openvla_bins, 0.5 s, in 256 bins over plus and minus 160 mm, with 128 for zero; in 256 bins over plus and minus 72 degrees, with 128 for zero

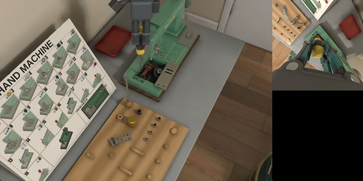R 13 -167 847, 1 58 81, -1 -81 58, 28. Base. Camera 840, -1 -57 -82

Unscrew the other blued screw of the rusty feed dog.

128 128 128 129 184 207 0 128 128 128
